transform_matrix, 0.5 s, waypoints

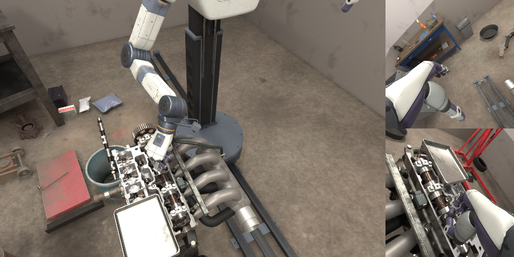R 430 -445 744, 0 1 -100, 55 -84 0, 0, tips 16 35 106, 19 55 107, 6 45 63, -10 43 56, -22 42 51. L 624 -12 1259, 0 0 -100, -100 0 0, 96, tips 15 12 123, 21 -106 124, 4 -106 125, -13 -107 122, -28 -104 102. Base. Camera 921 -562 1474, -61 29 -74, 44 90 -1
right matrix: 0.837 0.547 0.004 0.430 0.547 -0.837 0.006 -0.445 0.007 -0.003 -1.000 0.744; gripper: 0.000; thumb: 0.016 0.035 0.106; index: 0.019 0.055 0.107; middle: 0.006 0.045 0.063; ring: -0.010 0.043 0.056; little: -0.022 0.042 0.051
left matrix: 0.001 -1.000 0.000 0.624 -1.000 -0.001 0.000 -0.012 0.000 0.000 -1.000 1.259; gripper: 0.096; thumb: 0.015 0.012 0.123; index: 0.021 -0.106 0.124; middle: 0.004 -0.106 0.125; ring: -0.013 -0.107 0.122; little: -0.028 -0.104 0.102
base: 0.000 0.000 0.000

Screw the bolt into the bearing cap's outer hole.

right matrix: 0.859 -0.513 0.002 0.430 -0.513 -0.859 0.001 -0.440 0.001 -0.002 -1.000 0.742; thumb: 0.018 0.042 0.103; index: 0.020 0.048 0.103
left matrix: 0.000 -1.000 0.000 0.625 -1.000 0.000 0.000 -0.013 0.000 0.000 -1.000 1.258
